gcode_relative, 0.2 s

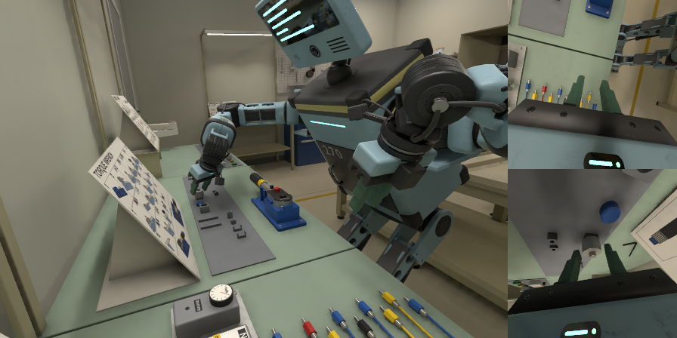R 540 -259 39, 29 -50 -82, 87 50 0, 43. L 315 319 174, 0 -46 -89, -100 0 0, 30. Base. Camera 631 651 368, -31 -91 -28, -94 34 -6

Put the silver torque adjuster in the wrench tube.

T1 G91 G1 X0.2 Y0.1 Z-6.9
